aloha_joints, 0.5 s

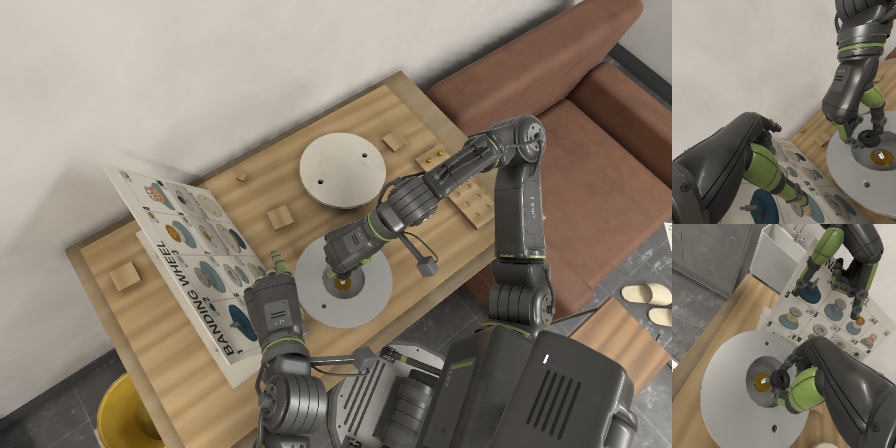R joints 132 57 -100 122 112 -64 17, 376 -131 150, 1 0 -100, 64 77 0, 15, tips 15 27 124, 16 68 125, 7 45 62, -10 42 56, -22 42 51. L joints 115 36 -79 110 85 -53 38, 451 -25 238, 28 -33 -90, -59 68 -43, 71, tips 15 12 123, 15 -104 124, 6 -43 74, -10 -40 67, -21 -39 60. Torso joints 254. Base. Camera 339 115 904, 11 -40 -91, -90 -44 8
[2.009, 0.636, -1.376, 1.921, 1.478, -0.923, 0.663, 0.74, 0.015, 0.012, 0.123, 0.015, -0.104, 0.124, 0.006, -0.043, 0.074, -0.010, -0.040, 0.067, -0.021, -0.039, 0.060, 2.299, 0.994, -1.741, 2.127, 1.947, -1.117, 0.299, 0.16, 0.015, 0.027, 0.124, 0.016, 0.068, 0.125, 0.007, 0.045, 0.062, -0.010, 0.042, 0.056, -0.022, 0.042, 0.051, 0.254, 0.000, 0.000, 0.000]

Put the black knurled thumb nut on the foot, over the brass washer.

[2.008, 0.637, -1.378, 1.924, 1.475, -0.922, 0.665, 0.74, 0.016, 0.012, 0.123, 0.015, -0.106, 0.124, 0.006, -0.043, 0.074, -0.010, -0.040, 0.067, -0.021, -0.039, 0.060, 2.286, 0.996, -1.787, 2.192, 1.886, -1.055, 0.352, 0.00, 0.016, 0.038, 0.121, 0.017, 0.056, 0.122, 0.007, 0.044, 0.063, -0.010, 0.043, 0.056, -0.021, 0.041, 0.052, 0.255, 0.000, 0.000, 0.000]
